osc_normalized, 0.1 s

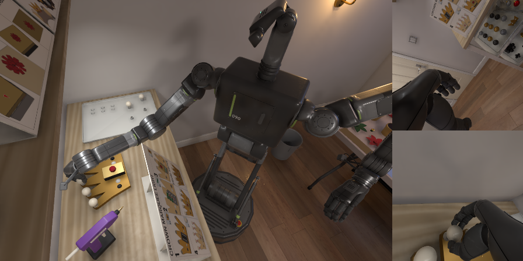R 533 -534 58, 0 0 -100, 19 -98 0, 27, tips 14 25 124, 24 66 126, 6 67 125, -10 42 56, -22 42 51. L 114 434 162, 35 27 -89, -77 63 -11, 60, tips 15 -9 124, 21 -84 125, 4 -84 125, -12 -85 122, -27 -84 111. Base. Camera 632 90 896, -58 -31 -75, -53 85 5

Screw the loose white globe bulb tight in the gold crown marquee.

[0.000, 0.000, 0.000, 0.000, 0.000, 0.000, 0.71, -0.006, -0.035, 0.006, 0.003, 0.022, 0.004, 0.000, 0.019, 0.004, 0.000, 0.000, 0.000, 0.000, 0.000, 0.000, 0.000, 0.000, 0.000, 0.000, 0.000, 0.000, -0.25, 0.000, 0.000, 0.000, 0.000, 0.000, 0.000, 0.000, 0.000, 0.000, 0.000, 0.000, 0.000, 0.000, 0.000, 0.000, 0.000, 0.000, 0.000]
